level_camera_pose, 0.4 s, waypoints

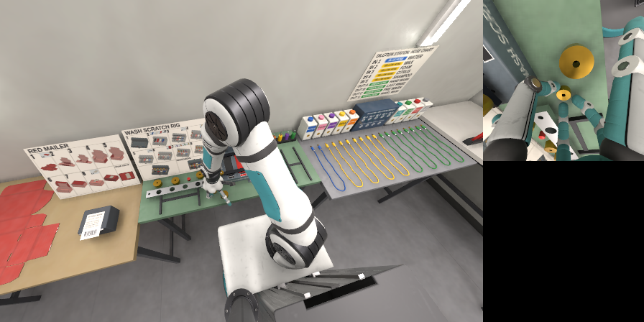R -149 815 383, -9 99 7, -86 -4 -51, 30, tips 0 -23 146, 113 -37 129, 14 19 146, -14 19 146, -111 -36 131. Base. Head -14 54. Camera 837, 0 81 58, 100 0 0
R463704346491599507414496449030t500500500i500500500m500500500r500500500l500500500 B500500500 E500500

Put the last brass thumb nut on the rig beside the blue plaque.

R463706346491599507414496449031r500500501l497499497
